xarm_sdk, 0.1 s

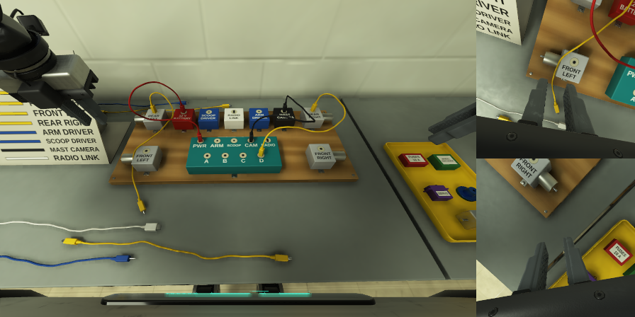R 363 -395 201, 16 26 -95, 84 -54 0, 21. L 402 302 205, 18 2 -98, 12 -99 0, 22. Base. Head 0 53. Camera 114 0 451, 60 0 -80, 0 -100 0
right.set_servo_cartesian([363.1, -395.2, 201.2, -179.9, -17.7, 57.0])
right.set_gripper_position(162)
left.set_servo_cartesian([401.5, 301.8, 205.5, 179.8, -10.6, 6.8])
left.set_gripper_position(170)
base.move(0.0, 0.0, 0.0)
head.move(0.0, 53.2)

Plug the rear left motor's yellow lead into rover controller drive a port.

right.set_servo_cartesian([363.0, -395.1, 201.5, -179.9, -17.7, 57.0])
left.set_servo_cartesian([358.2, 291.9, 197.7, 179.8, -2.5, 13.3])
base.move(0.1, 0.1, 0.0)
